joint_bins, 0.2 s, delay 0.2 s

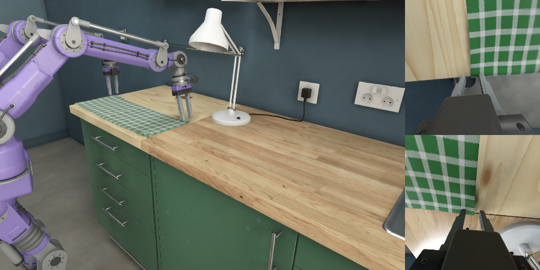R joints 9 44 101 -13 84 -98, 629 -335 25, -1 -24 -97, 100 0 -1, 31. L joints 8 44 101 1 86 -98, 631 266 23, -1 0 -100, -100 0 1, 31. Torso joints 324. Camera -177 -1205 445, 66 64 -39, 70 -72 0

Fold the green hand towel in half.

129 108 119 128 127 127 127 129 108 119 128 128 127 126 128
